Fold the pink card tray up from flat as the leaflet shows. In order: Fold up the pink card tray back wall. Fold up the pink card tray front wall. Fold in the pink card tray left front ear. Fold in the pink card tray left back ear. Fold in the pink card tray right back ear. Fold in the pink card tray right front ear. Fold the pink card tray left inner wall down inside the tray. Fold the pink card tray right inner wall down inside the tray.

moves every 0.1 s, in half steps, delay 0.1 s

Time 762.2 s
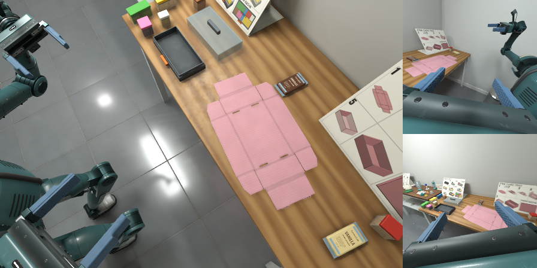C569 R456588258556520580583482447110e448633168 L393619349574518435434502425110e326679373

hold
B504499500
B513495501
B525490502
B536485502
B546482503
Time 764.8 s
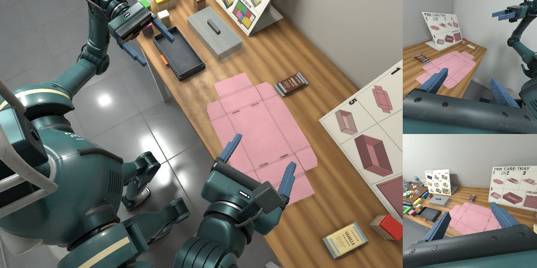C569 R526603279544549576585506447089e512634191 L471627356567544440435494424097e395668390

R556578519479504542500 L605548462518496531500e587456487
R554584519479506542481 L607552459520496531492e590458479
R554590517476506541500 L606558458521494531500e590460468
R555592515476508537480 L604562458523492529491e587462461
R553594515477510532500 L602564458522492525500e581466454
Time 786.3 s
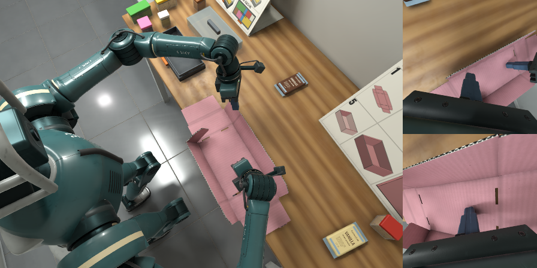C569 R523693288491593536551535422000e512660198 L523672343520594473485476404000e439633369

L537550552499478504500
L506564525499476504500
L476566500497476505500
L446546479496482503500
L428522458498486502500
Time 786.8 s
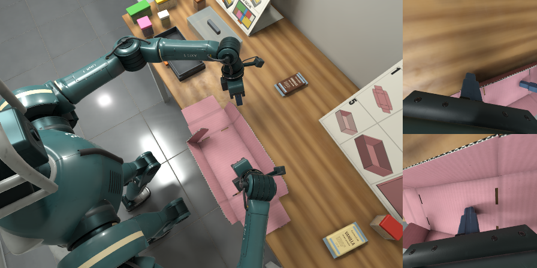C569 R523693288491593536551535422000e511660197 L523686349521594474505473404000e438639370

L429510441497484505500
L445508426495482507500
R498522498 L479508412495480507500
L511506411495478507500
L540502426495478505500
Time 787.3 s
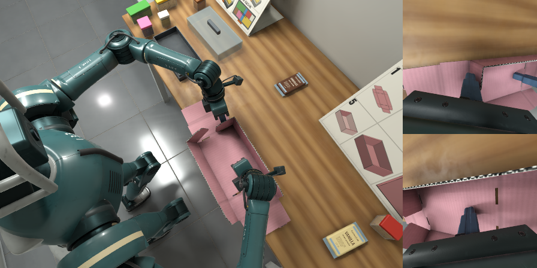C569 R523693288491593536552535422000e512660198 L511687328523594476525470408000e432641376

L556500448493480505500
L556500472495480505500
L545500488496482503500
L524502498496490503500
L509502503498496500500
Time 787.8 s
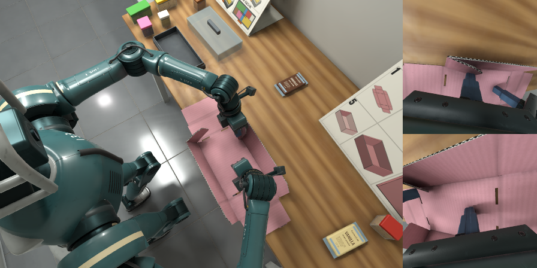C569 R523693288491593536551535422000e512660198 L523687321523594476541468414000e441640365

hold
L502502500
L499502496
L481506481498500500500
L460510468498500498500e484500523
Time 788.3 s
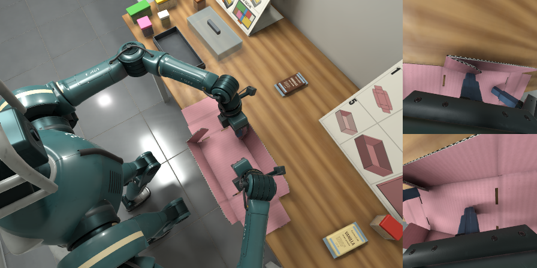C569 R523693288491593536551535422000e512660198 L521688319524594475541467415000e441641366

L454520465
L456530471498500500500
L473540482
L488542492
R493520495496498501500 L491526493500498500500
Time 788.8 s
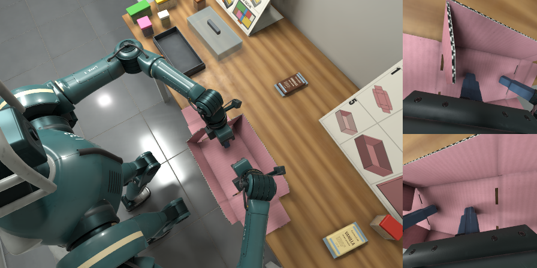C569 R523693288492593536552535422000e511660198 L512694313526593474540465415000e437644371

R486518492496496503500 L482522489500496502500
R482518491496494503500 L473522486501496506500
R483518493498494502500 L473522484501496506500
R487518496498496502500 L484524491
R493510497 L493522493
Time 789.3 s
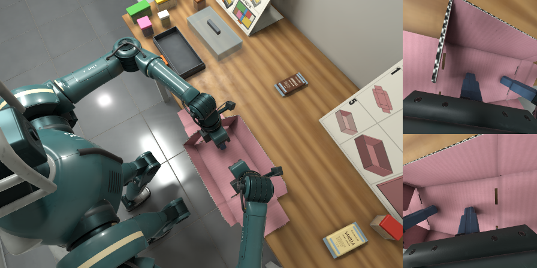C569 R521692286491593535554534423000e511659196 L508694311528593476544466417000e435643373

R504502501500500500514 L504502501500500500500
R504500501500500500505
R502502502
hold
hold
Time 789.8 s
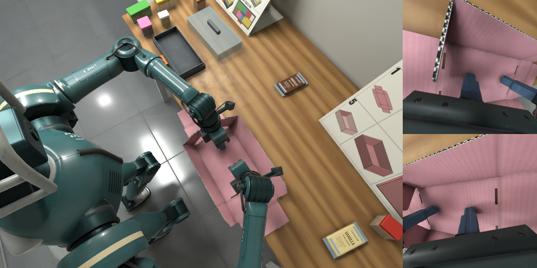C569 R521692287491593535554534423000e511659196 L509694311528593476544465417000e435643373

R512462498500506502500 L502516500
R525424494498512502500 L502526500
R545418492498510500500 L502526502
R563436489496506501500
R583452488
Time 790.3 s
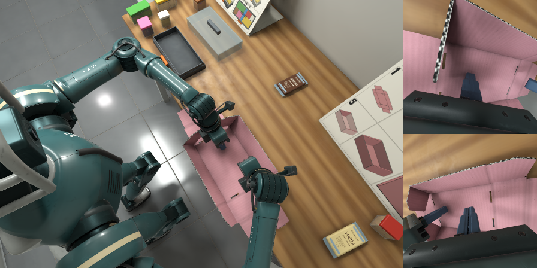C569 R530676285493594534548534419000e514654200 L509694311529593475543465417000e435643373

R595466486498500500500
R601482483
R596498482
R594516480
R588528481
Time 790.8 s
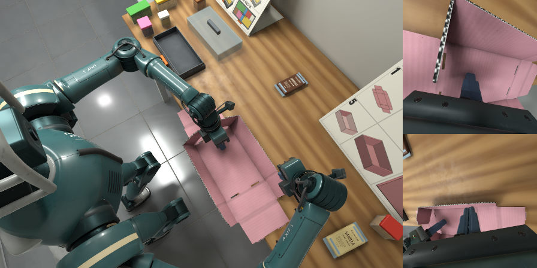C569 R556672280492594534548534419000e517650208 L509694311529593475543465417000e435644373

R555522489
hold
hold
R502504500498500498500
hold
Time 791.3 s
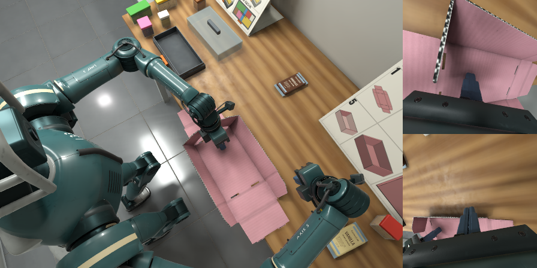C569 R563674278492594533548533419000e518650210 L509694311528593475543464417000e435644373

R502510502
R500538500500494498500
R491566495501488496500
R469558483501488496500
R447532473499490496500
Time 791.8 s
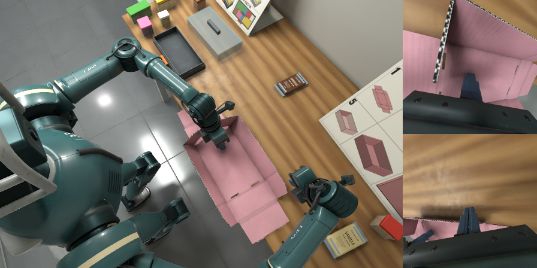C569 R559684277493594533555531422000e516654205 L509694311528593475543464417000e435644373

R430514471500490498500
R423512477500488498500
R420512497500484498500
R421510526502482498500
R436510552502482498500
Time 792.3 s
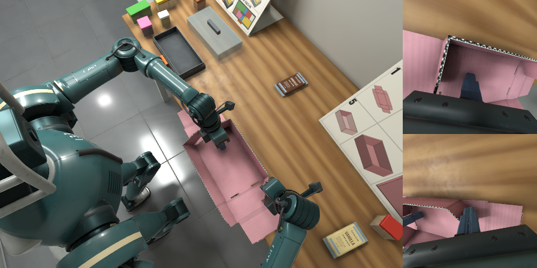C569 R539686274493594533565529430000e510654191 L509694311529593475543465417000e435644373

R456506564500482498500
R482502570500482498500
R503502564502484498500
R514502548502486498500
R518496531501486496500
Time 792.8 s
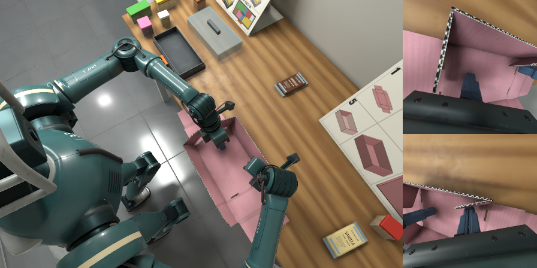C569 R534686290491594532576527441000e515658205 L509694311529593475543465417000e435644373

R506462509
R489430486502496498500
R468432457502488498500
R452452433501478496500
R442470421501472494500
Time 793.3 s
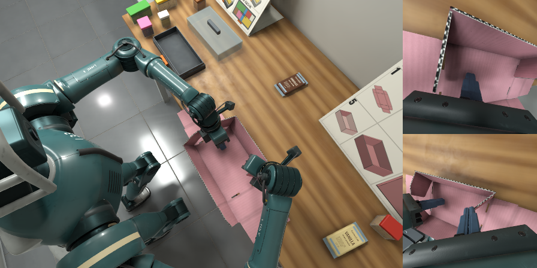C569 R528672283491594532584525451000e514652200 L509694311529593476543465417000e435643373

R437482413501472494500
R434496412501476496500
R432506412502480498500
R432510412500482498500
R433512414500482498500
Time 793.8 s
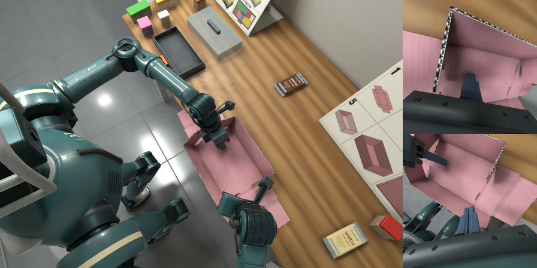C569 R510671259490595531593520470000e498641172 L509694311529593476543465417000e435643373

R447528430502480498500
R468548445501476496500
R500562474501476496500
R528566499501478496500
R557548525502482498500
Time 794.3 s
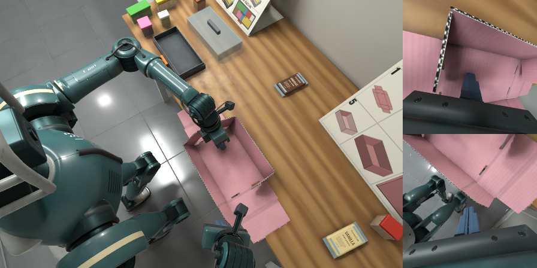C569 R505684248488595530598516491000e485629162 L509694311529593476543465417000e435643373

R574522542502486498500
R571508561501484496500
R553508574501480494500e574576575
R524516583501480494500e564564578
R493514588501480496500e554552578
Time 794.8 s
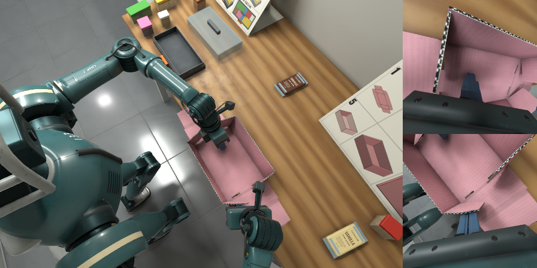C569 R519686264486595529599512509000e503648179 L509694311529593476543465417000e435643373

R461502571503478495500e534536559
R446500550503478493500e521518537
R447500525503480493500e509508517
R459500511503482495500
R478502502502488500500
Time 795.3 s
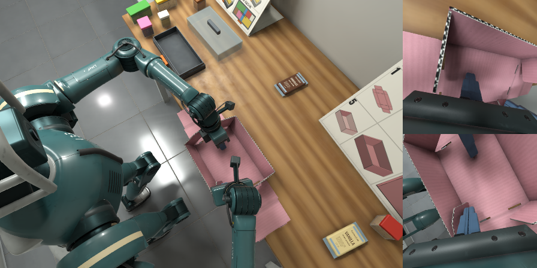C569 R507686276486595528596506528000e508654188 L509694311529593476543465417000e435644373

hold
R500502500
hold
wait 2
R504502501
R504504501
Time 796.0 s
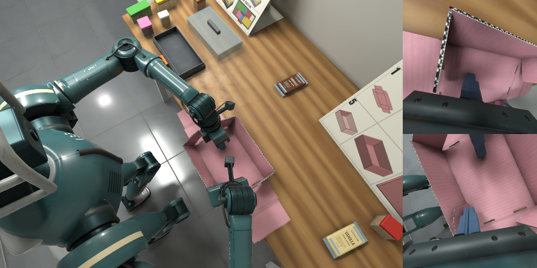C569 R506686276485595528595506530000e508654188 L509694311529593476543465417000e435644373

R504504501
hold
hold
hold
R519484519506496499500
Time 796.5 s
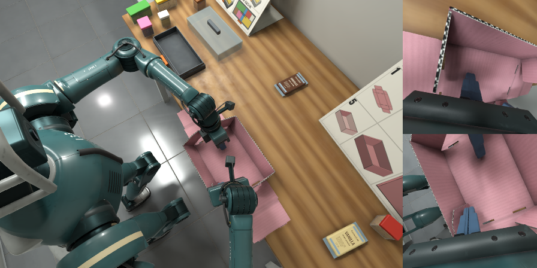C569 R507687276485595528595506530000e508654188 L509694311529593476543465417000e435644373

R537468536512492498516
R543466537514488500500
R542470529516486499527
R537476516518484501500
R536484506519484505525
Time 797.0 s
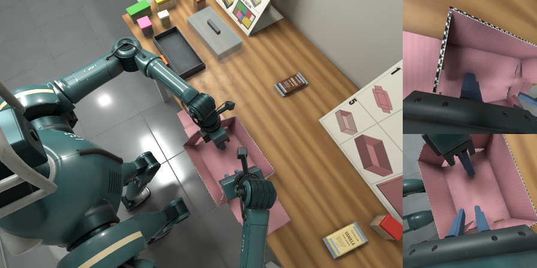C569 R516678284481590539591501542032e511655194 L509694311529593476543465417000e435644373

R532492499519486507500
R529500493519490507523
R526508485520494509500
R522520484516498509523
R510540496509500507500
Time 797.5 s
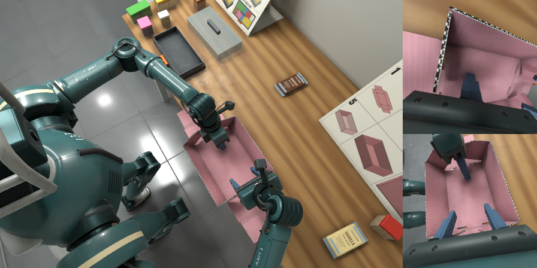C569 R524679281471580552587500549073e508656188 L509694311529593476543465417000e435644373

R498558511502500502534
R492560515495500497500
R492550515489500494500
R494534513484502491500
R494530511482500491500
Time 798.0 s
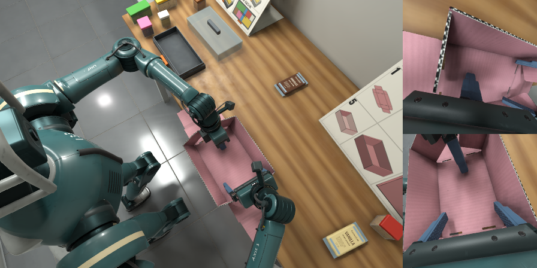C569 R522690284474584547587500549106e508659191 L509694311529593476543465417000e435643373

R490536514486500492500
R491542516493500495500 L500518500
R491540510498500498500 L500484502501500504500
L499444504501502506500
L495414509
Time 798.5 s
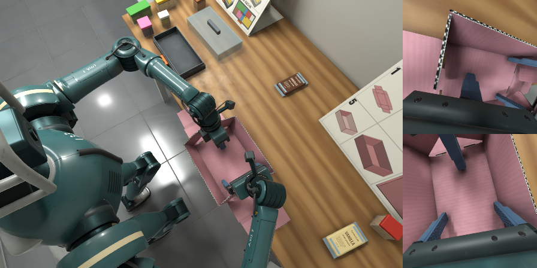C569 R521692286478589540587500549106e510660195 L509689312527593476544466417000e436641373

L488414514498502502500
L472430525498502498500
L456444538497502492500
L443464548494502489500
L436482555494502487500
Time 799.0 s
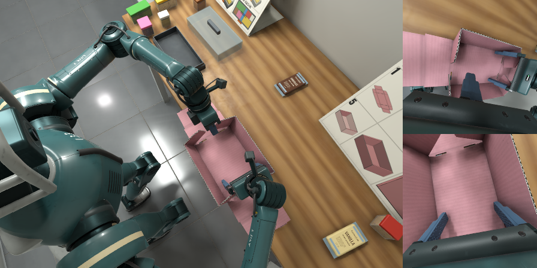C569 R521692286478589540587500549106e510660195 L498671320531591473541461417000e425634383

L437504559496502489500
L439522561496502490500
L444534562496502490500
L444542564498502490500
L444546562498502490500e389524529
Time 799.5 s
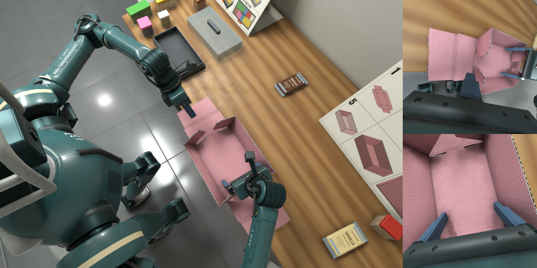C569 R521692286478589540587500549106e510660195 L481676336541586469534454418000e397641396

L446546562496502490500e388520519
L446544562496502490500e390518509
L449540557498502490500e397512501
L470526536
L492510512
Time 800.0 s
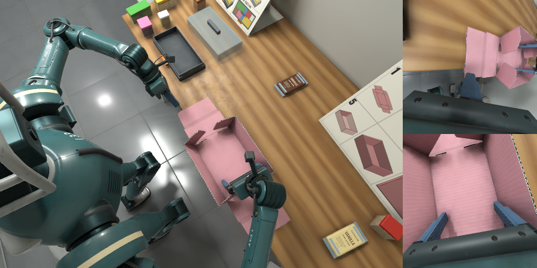C569 R521692286478589540587500549106e510660195 L466686351548581467528449419000e371645398

L502502502
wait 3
L504502501
L507502503
hold
hold
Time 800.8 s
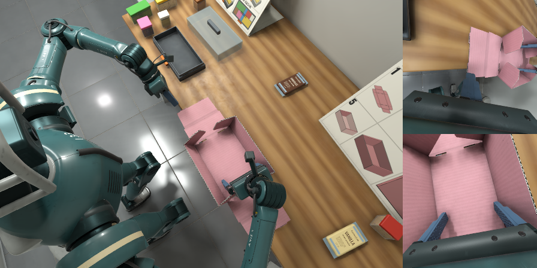C569 R521692286478589540587500549106e510660195 L467686351548581467529450418000e371645398

hold
L500546500498500500500
L498590498498498500500
L506592485
L517568471
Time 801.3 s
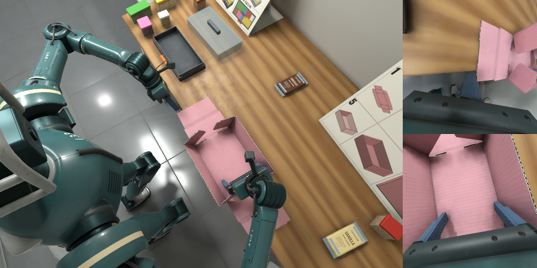C569 R521692286478589540587500549106e510660195 L467701350548581466529449419000e371651397

L516522477
L508478488
L505450493
L507440495
L520436497500500498500e515472506
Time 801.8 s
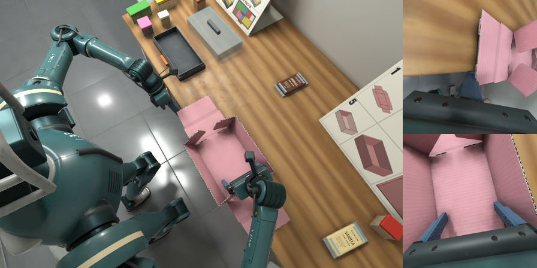C569 R521692286478589540587500549106e510660195 L469697346548581467530449419000e375651397

L537440502503500495500
L561450514507500493500
R492534501500498502500 L579458525509498490514
L586464526510498490507
L583468524510498490510
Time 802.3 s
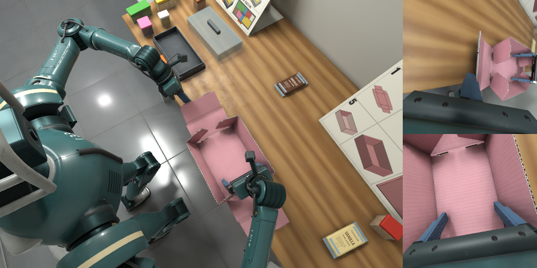C569 R522692287478589541588499548106e510660195 L485682350554580472527453416005e388645397

L576470515512496490500
R492532501502496502500 L562470508515494491512
R492526501511498506500 L540472495513494496500
R490518502518498511500 L524474486514494500509
R489514504527496516500 L516478477514492502500
